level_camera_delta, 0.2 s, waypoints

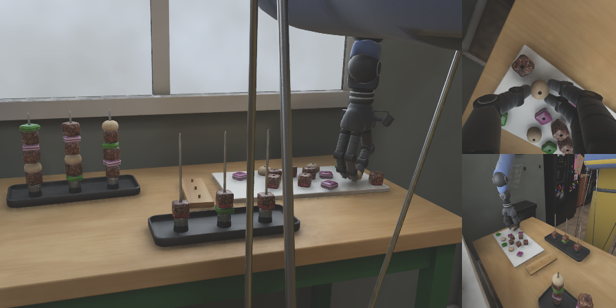R 327 368 1228, -1 100 0, -68 -1 -73, 26, tips 0 -25 176, 15 25 178, -15 21 177. Camera 414, 0 26 97, 100 -2 0

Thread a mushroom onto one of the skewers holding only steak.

R492475493500502499485t500507497i500493498m500496499
